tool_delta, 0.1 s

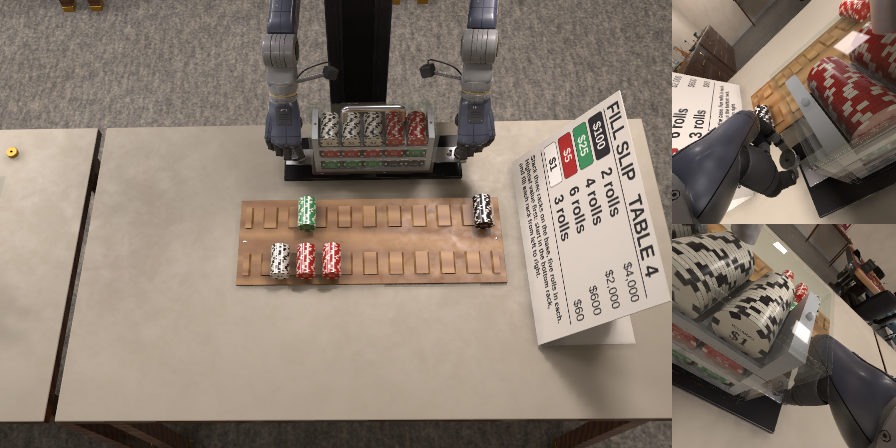R -131 1265 787, 0 100 0, 0 0 -100, 4, tips -1 33 125, 30 59 125, 7 45 70, -10 41 63, -21 41 56. L 237 1243 769, 0 100 0, 1 0 100, 13, tips 16 -27 124, 15 -66 125, 6 -45 63, -11 -43 56, -22 -41 51. Base. Camera 1303, -3 90 43, 100 3 0

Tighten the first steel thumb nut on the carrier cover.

R500500500500500500496t508506500i495495498m500500499r500500499l500500500 L500500500500500500487t502487497i502513496m500500500r500500500l501501500 B500500500
